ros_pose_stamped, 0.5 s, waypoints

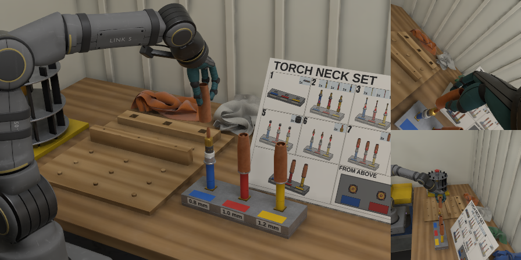R 461 -147 246, 0 0 -100, 100 0 0, 19, tips 11 24 106, 19 56 106, 3 55 105. Base. Camera -610 -789 792, 76 47 -45, 51 -86 -5
pose: {position: {x: 0.4609, y: -0.1471, z: 0.2463}, orientation: {x: 0.708, y: 0.706, z: 0.001, w: 0.002}}
gripper: {position: 0.0189}
thumb: {thumb_x: 0.0113, thumb_y: 0.0243, thumb_z: 0.1059}
index: {index_x: 0.0194, index_y: 0.0565, index_z: 0.1060}
middle: {middle_x: 0.0026, middle_y: 0.0553, middle_z: 0.1054}
base: {forward: 0.0000, left: 0.0000, turn_left: 0.000}

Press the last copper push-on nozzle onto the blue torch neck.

pose: {position: {x: 0.4552, y: -0.1589, z: 0.2464}, orientation: {x: 0.711, y: 0.703, z: -0.001, w: -0.003}}
gripper: {position: 0.0041}
thumb: {thumb_x: 0.0121, thumb_y: 0.0414, thumb_z: 0.1017}
index: {index_x: 0.0183, index_y: 0.0489, index_z: 0.1041}
middle: {middle_x: 0.0031, middle_y: 0.0476, middle_z: 0.1025}
base: {forward: 0.0002, left: 0.0002, turn_left: 0.000}
